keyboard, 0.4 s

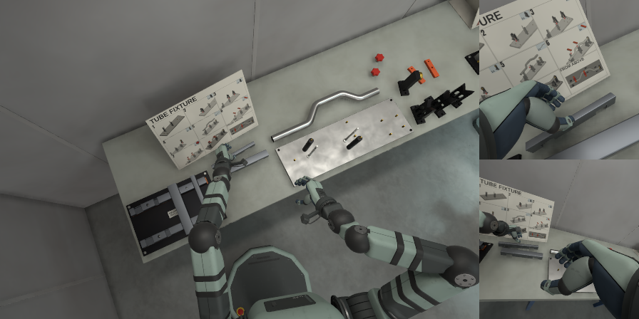R 187 957 141, -45 89 4, 6 -1 100, 47, tips 12 10 105, 18 69 105, 3 69 106, -11 69 102. L -46 1181 348, 40 88 26, 52 1 -85, 30, tips 13 -18 104, 17 -61 105, 3 -61 105, -11 -62 102. Base. Camera 1258, -1 97 26, 100 1 0

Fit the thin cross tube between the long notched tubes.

L> d3 f9 w2 e3
